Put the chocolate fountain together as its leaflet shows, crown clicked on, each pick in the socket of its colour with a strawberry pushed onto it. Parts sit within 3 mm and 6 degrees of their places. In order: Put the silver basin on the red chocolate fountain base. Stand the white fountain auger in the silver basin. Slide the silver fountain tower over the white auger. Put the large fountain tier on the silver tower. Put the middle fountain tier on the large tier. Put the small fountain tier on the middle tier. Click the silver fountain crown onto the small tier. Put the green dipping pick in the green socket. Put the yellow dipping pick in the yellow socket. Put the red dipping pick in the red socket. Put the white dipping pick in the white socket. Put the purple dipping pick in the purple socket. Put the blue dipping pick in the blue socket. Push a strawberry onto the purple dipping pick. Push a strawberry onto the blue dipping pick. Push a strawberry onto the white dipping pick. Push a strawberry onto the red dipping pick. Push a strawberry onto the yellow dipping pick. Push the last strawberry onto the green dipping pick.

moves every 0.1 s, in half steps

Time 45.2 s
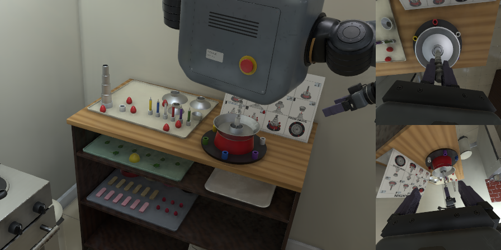C528 R628641550442564550435500424094e676545457 L559657600505600507578500437020e497558626

L500504500
hold
hold
L500504500
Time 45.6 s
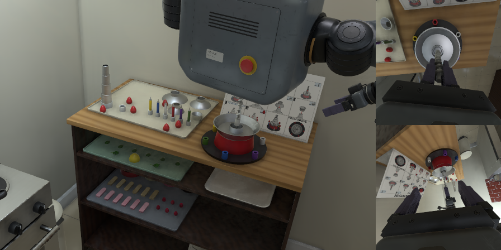C528 R628641550442564550435500424094e676545457 L559657600505600507578500437020e497558626

L500506500
L500506498
L500506498
L499508498
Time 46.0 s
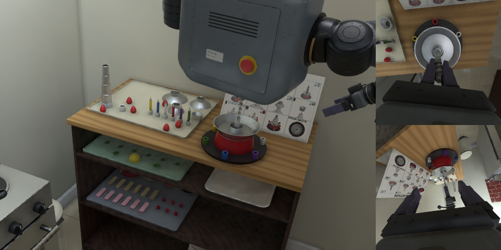C528 R628641550442564550435500424094e676545457 L559659600505600508578501437020e497559626

L499506498
hold
L500502500
hold
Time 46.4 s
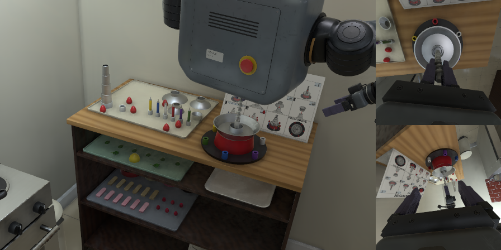C528 R628641550442564550435500424094e676545457 L559660599505600508578501437020e497560626

hold
L500506500
L500512500
L500514500
